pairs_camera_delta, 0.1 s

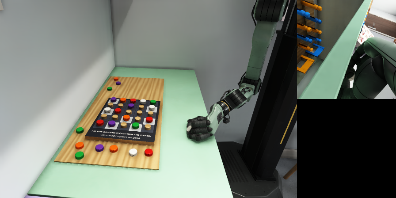R 158 130 840, -94 24 26, -12 48 -87, 13, tips 22 34 128, 24 78 130, 8 53 80, -13 50 71. Base. Camera 527, 1 -88 -48

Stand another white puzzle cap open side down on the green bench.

position x=+3 y=+1 z=+0 grip=-3 thumb thumb_x=+0 thumb_y=+2 thumb_z=-1 index index_x=+0 index_y=-3 index_z=-1 middle middle_x=+0 middle_y=+0 middle_z=+0 ring ring_x=+0 ring_y=+0 ring_z=+0
